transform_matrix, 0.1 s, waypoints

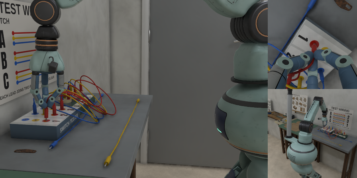R 572 165 99, 5 1 -100, 100 8 5, 0, tips 0 -5 147, 10 6 147, -6 4 147. Base. Camera 224 885 308, 13 -97 -22, -99 -14 0
matrix: -0.082 0.995 0.052 0.572 0.997 0.081 0.005 0.165 0.001 0.052 -0.999 0.099; gripper: 0.000; thumb: 0.000 -0.005 0.147; index: 0.010 0.006 0.147; middle: -0.006 0.004 0.147
base: 0.000 0.000 0.000

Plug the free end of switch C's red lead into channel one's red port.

matrix: -0.082 0.995 0.052 0.574 0.997 0.082 0.005 0.167 0.001 0.052 -0.999 0.087; thumb: 0.000 0.002 0.144; index: 0.001 0.001 0.143; middle: 0.003 -0.002 0.142
